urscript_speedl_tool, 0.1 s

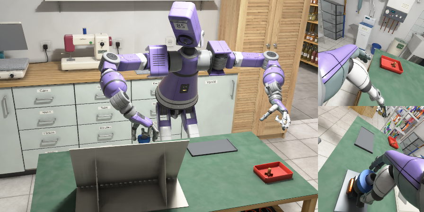R -55 729 1368, 1 100 0, 100 -1 1, 73, tips 14 2 124, 23 91 126, 6 91 125, -10 42 61. L 578 694 1482, -56 64 -53, -69 0 73, 96, tips 15 12 123, 24 -106 124, 7 -106 126, -10 -40 66. Base. Camera 1650, 1 38 92, 100 -2 0

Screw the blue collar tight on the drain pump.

speedl(in_tool([0.006, 0.011, -0.004, 0.03, 0.04, -1.96]), a=5) # right
rq_move(58) # right
set_thumb([0.000, 0.000, 0.000]) # right
set_index([0.000, 0.000, 0.000]) # right
set_middle([0.000, 0.000, 0.000]) # right
set_ring([0.000, -0.007, 0.010]) # right
speedl(in_tool([0.000, 0.000, 0.000, 0.00, 0.00, 0.00]), a=5) # left
rq_move(0) # left
set_thumb([0.000, 0.000, 0.000]) # left
set_index([0.000, 0.000, 0.000]) # left
set_middle([0.000, 0.000, 0.000]) # left
set_ring([0.000, 0.000, 0.000]) # left
set_base([0.000, 0.000, 0.00])
